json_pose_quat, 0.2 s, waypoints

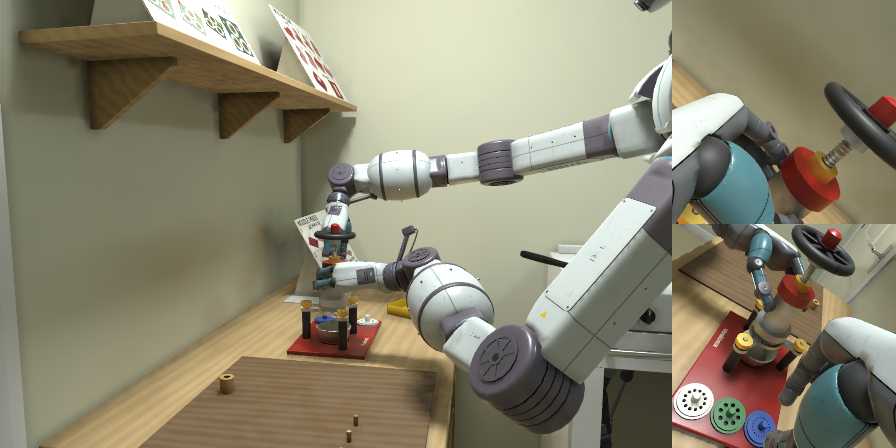R 837 -313 168, 0 0 -100, -5 100 0, 15, tips 22 33 153, 23 83 155, 9 54 93. L 771 -125 164, 68 -66 -33, -70 -72 -1, 42, tips 20 -24 153, 33 -86 155, 9 -86 154. Base. Camera 282 1089 457, 37 -92 -12, -93 -37 -1
{"right": {"position": [0.837, -0.313, 0.168], "rotation": [0.001, 0.023, -1.000, -0.001], "gripper": 0.015, "thumb": [0.022, 0.033, 0.153], "index": [0.023, 0.083, 0.155], "middle": [0.009, 0.054, 0.093]}, "left": {"position": [0.771, -0.125, 0.164], "rotation": [0.214, 0.753, -0.310, 0.539], "gripper": 0.042, "thumb": [0.020, -0.024, 0.153], "index": [0.033, -0.086, 0.155], "middle": [0.009, -0.086, 0.154]}, "base": [0.000, 0.000, 0.000]}

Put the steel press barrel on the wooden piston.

{"right": {"position": [0.836, -0.313, 0.169], "index": [0.023, 0.084, 0.155]}, "left": {"position": [0.770, -0.124, 0.166], "rotation": [0.214, 0.753, -0.310, 0.540], "gripper": 0.027, "thumb": [0.025, -0.054, 0.146], "index": [0.032, -0.070, 0.151], "middle": [0.008, -0.072, 0.149]}}
